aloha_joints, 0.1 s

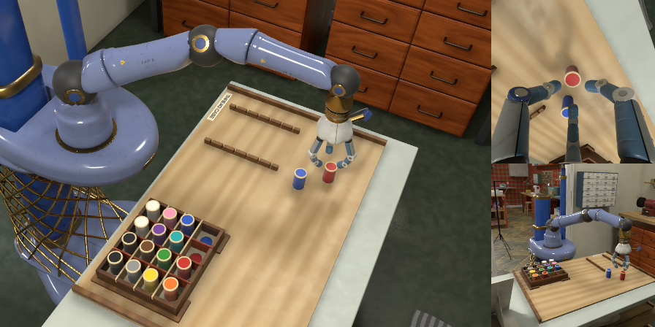R joints -32 64 -48 42 42 83 71, 676 186 101, 5 1 -100, 37 -93 1, 43, tips 0 -30 146, 26 15 146, -26 15 146. Torso joints 467. Base. Camera 849 -806 1172, -25 61 -75, 90 43 6
[-0.564, 1.122, -0.839, 0.728, 0.742, 1.442, 1.239, 0.31, 0.000, -0.030, 0.146, 0.026, 0.015, 0.146, -0.026, 0.015, 0.146, 0.467, 0.000, 0.000, 0.000]

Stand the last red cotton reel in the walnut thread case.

[-0.543, 1.158, -0.826, 0.653, 0.752, 1.454, 1.272, 0.30, 0.000, -0.029, 0.146, 0.026, 0.015, 0.146, -0.026, 0.015, 0.146, 0.467, 0.000, 0.000, 0.000]
